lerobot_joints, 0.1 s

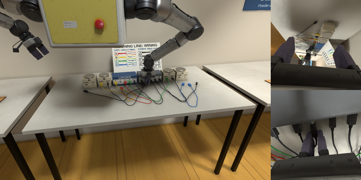R joints 63 53 -120 113 34 -50 77, 352 -270 782, 18 4 -98, 18 -98 0, 12. L joints 39 111 -76 140 105 -38 -66, 223 384 1029, 8 -46 -88, 99 17 0, 94. Torso joints 430. Base. Camera -706 -210 1270, 88 3 -47, 2 -100 -2
{"right_j1.pos": 63.0, "right_j2.pos": 53.1, "right_j3.pos": -120.1, "right_j4.pos": 113.2, "right_j5.pos": 33.9, "right_j6.pos": -50.3, "right_j7.pos": 77.2, "right_grip.pos": 12, "left_j1.pos": 38.8, "left_j2.pos": 111.0, "left_j3.pos": -75.9, "left_j4.pos": 139.5, "left_j5.pos": 104.6, "left_j6.pos": -38.4, "left_j7.pos": -66.2, "left_grip.pos": 100, "t1.pos": 430.2, "forward.pos": 0.0, "left.pos": 0.0, "turn_left.pos": 0.0}

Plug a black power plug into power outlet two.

{"right_j1.pos": 63.1, "right_j2.pos": 53.0, "right_j3.pos": -120.0, "right_j4.pos": 112.9, "right_j5.pos": 34.3, "right_j6.pos": -50.2, "right_j7.pos": 77.0, "right_grip.pos": 0, "left_j1.pos": 38.8, "left_j2.pos": 111.0, "left_j3.pos": -75.9, "left_j4.pos": 139.5, "left_j5.pos": 104.6, "left_j6.pos": -38.5, "left_j7.pos": -66.2, "left_grip.pos": 100, "t1.pos": 430.2, "forward.pos": 0.0, "left.pos": 0.0, "turn_left.pos": 0.0}
